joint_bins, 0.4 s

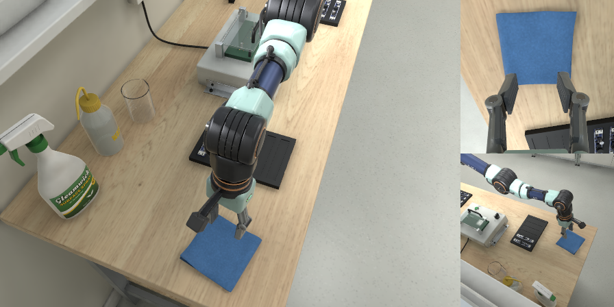R joints 26 59 35 -1 -85 10, 592 -301 85, 12 -9 -99, -60 -80 0, 50. Torso joints 339. Base. Camera 875 -313 703, -59 4 -81, 9 100 -1

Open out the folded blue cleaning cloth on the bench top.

128 128 130 128 126 128 134 97 128 128 128
